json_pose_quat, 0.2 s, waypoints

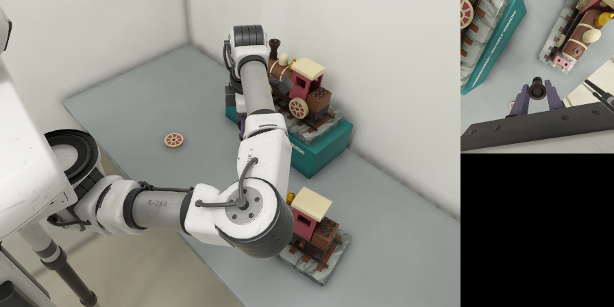R 636 5 215, 1 0 -100, -53 -85 -1, 31. Base. Camera 240 -483 813, 39 54 -74, 81 -59 0
{"arm": {"position": [0.636, 0.005, 0.215], "rotation": [0.003, -0.962, 0.273, -0.002], "gripper": 0.031}, "base": [0.000, 0.000, 0.000]}

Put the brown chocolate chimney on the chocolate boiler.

{"arm": {"position": [0.611, -0.091, 0.211], "rotation": [-0.001, -0.966, 0.258, 0.000], "gripper": 0.023}}
